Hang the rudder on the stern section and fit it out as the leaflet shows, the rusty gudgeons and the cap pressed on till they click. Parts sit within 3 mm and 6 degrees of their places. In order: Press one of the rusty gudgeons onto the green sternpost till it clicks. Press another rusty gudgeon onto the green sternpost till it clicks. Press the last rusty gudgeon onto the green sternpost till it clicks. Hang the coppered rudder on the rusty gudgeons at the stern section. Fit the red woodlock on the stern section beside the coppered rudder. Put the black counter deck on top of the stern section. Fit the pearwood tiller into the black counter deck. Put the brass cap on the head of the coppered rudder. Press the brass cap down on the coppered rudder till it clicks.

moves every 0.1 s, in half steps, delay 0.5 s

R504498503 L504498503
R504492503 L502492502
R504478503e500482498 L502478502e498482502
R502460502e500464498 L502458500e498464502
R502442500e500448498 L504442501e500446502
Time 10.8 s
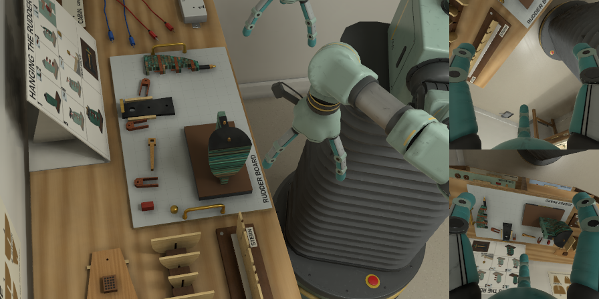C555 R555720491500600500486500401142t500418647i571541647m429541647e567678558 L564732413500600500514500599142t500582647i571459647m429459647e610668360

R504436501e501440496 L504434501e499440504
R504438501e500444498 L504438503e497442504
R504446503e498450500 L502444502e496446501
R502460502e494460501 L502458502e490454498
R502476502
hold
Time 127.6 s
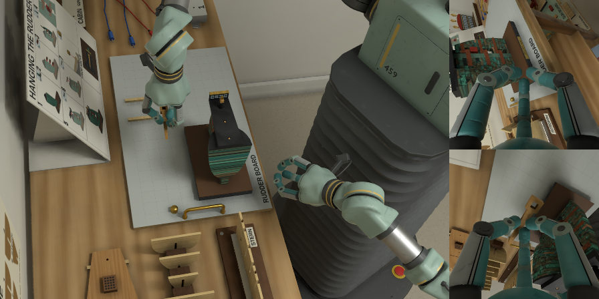C555 R496762454499600499599501512007t500486647i509506645m492505645e511688521 L563780432445555563579560516009t500512646i511494647m489494647e650763354

R585468492
R560492496500496498500
R533504498
hold
hold
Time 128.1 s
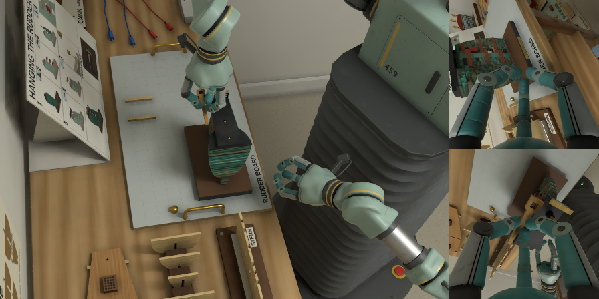C555 R518744451499600499599501517007t500486647i509506645m492505645e514676522 L563780432445555563579560516009t500512646i511494647m489494647e650763354

hold
hold
R504500501501500504500
R506504501502502509500
R506508501502502509500
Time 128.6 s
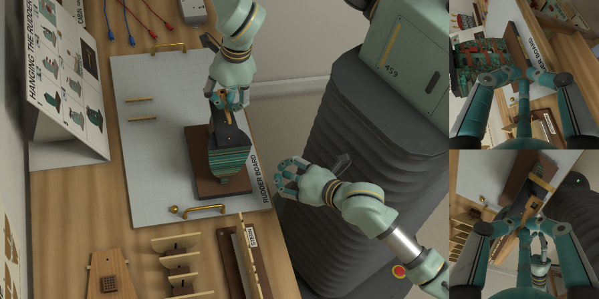C555 R527742451500600499598500519007t500486647i509506645m492505645e515674520 L563780431445555563579560516009t500512646i511494647m489494647e650763354

R504512501
R502512500502500502500t500510496i501495500m500495500
R502512500
hold
hold
R504500501
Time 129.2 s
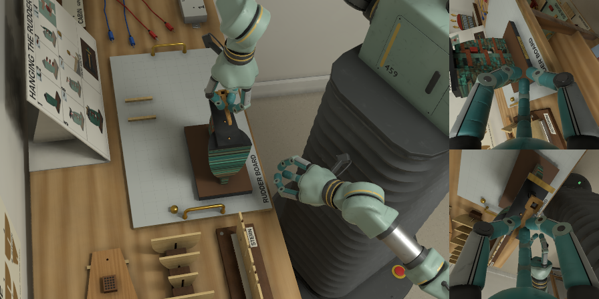C555 R528744451497600500598503518007t500486647i509506645m492505645e515674518 L563780431445555563579560516009t500512646i511494647m489494647e650763354

hold
hold
hold
R502498502498500498500
R502500502497500495500
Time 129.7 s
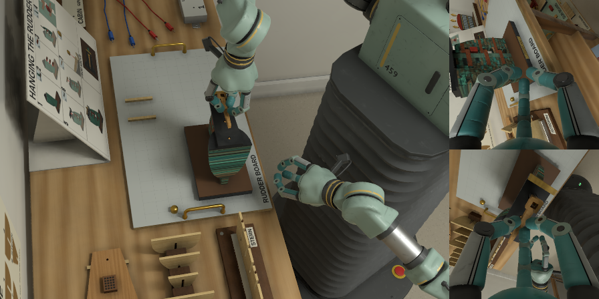C555 R527746451496600501598504518007t500486647i509506645m492506646e514675518 L563780431445555563579560516009t500512646i511494647m489494647e650763354

R502502502
R502504500
R502504500
R502506500
R502506500
R502506500
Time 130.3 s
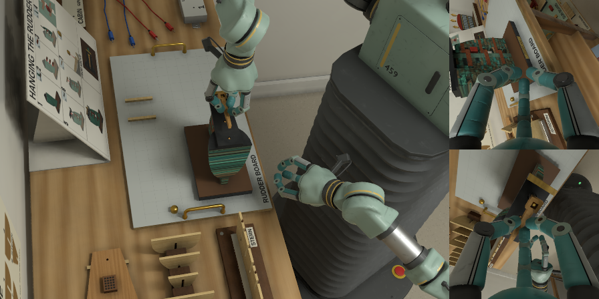C555 R528746451498600500598502518007t500486647i509506645m492506646e514675518 L563780431445555563579560516009t500512646i511494647m489494647e650763354

R502504500
hold
hold
hold
Rt500507496i501497499m500496498
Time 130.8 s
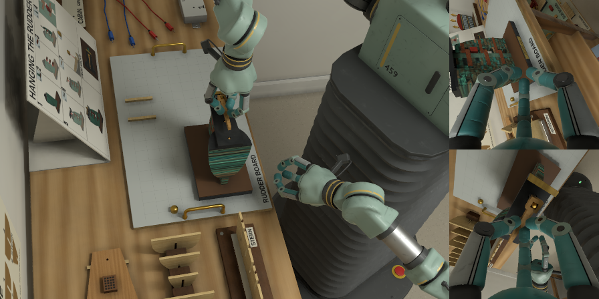C555 R528748451498600500598502518007t500486647i509506645m492506646e514676519 L563780431445555563579560516009t500512646i511494647m489494647e650763354

Rt500502499i500499500m500499500
Rt500499500i501500500m499500500
Rt500498500i502501500m498501500
Rt500497500i504502500m496501500
Rt500496499i505502500m495502500
Rt500496500i506503501m493503501
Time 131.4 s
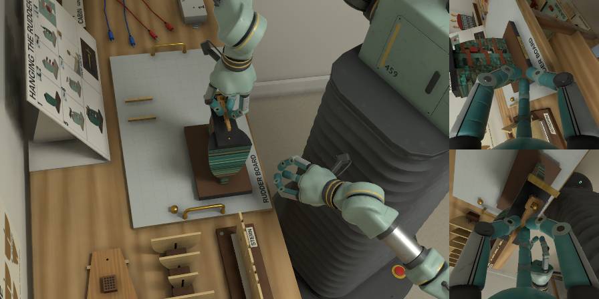C555 R528748451498600500598502518007t500486647i509506645m492506646e514677519 L563780431445555563579560516009t500512646i511494647m489494647e650763354

hold
Rt500499500i503501501m496502501
hold
hold
Ri501500500
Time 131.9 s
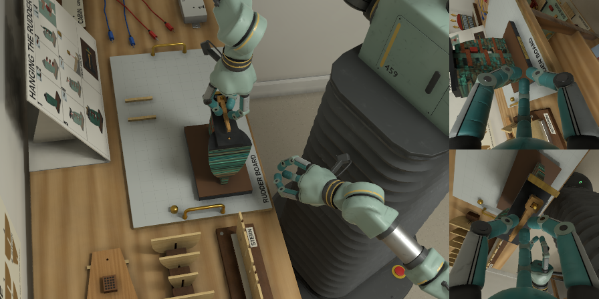C555 R528748451498600500598502518014t500482647i512508645m489507646e514677519 L563780431445555563579560516009t500512646i511494647m489494647e650763354

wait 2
R502470500500496500500
R500444498500494500500i501501500m499500500
R491432486500488500500
R480440469500482498500t500499500m499501500
R460462445500474498500
R442486423500464500500t500499500i501501500m499501500
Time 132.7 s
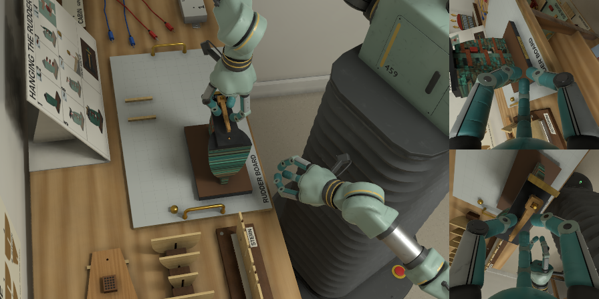C555 R528748451498600500598502518024t500479647i517510646m483510647e514677519 L563780431445555563579560516009t500512646i511494647m489494647e650763354

R432518411500456500500
R429544406500448500500t500499500i502501500m498501500
R434568411500444500500
R438586420500442502500t500499500
R447602430500442502500
